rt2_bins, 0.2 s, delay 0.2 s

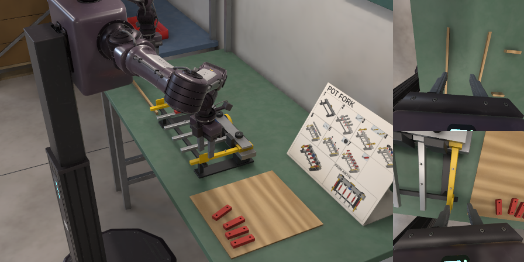R 276 -315 124, 0 0 -100, 14 -99 0, 41. L 395 368 149, 0 0 -100, 100 -9 0, 54. Base. Camera -396 -1476 1084, 40 73 -55, 87 -50 -3

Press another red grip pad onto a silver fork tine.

0 118 92 126 127 127 134 160 128 128 128 128 128 128 131 128 128 128
